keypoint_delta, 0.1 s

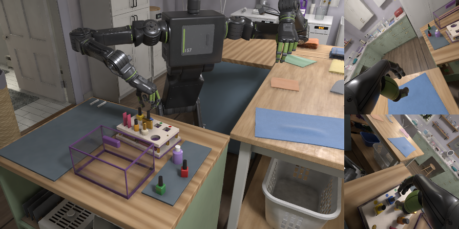R -96 550 1030, 1 100 1, 100 -1 -6, 24, tips 15 27 124, 24 66 125, 6 66 125, -10 40 65, -22 39 60. L 447 373 1124, 0 100 -1, 17 1 99, 32, tips 15 -23 124, 24 -70 125, 7 -70 125, -10 -41 66, -21 -39 60. Base. Camera 698, 0 50 87, 100 -1 0

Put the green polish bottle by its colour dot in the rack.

R500495500495500500504500500t500500500i500500500m500500500r500500501l501501499 L500500500500500500500500500t500500500i500501500m500501500r500500500l500500500 B500500500
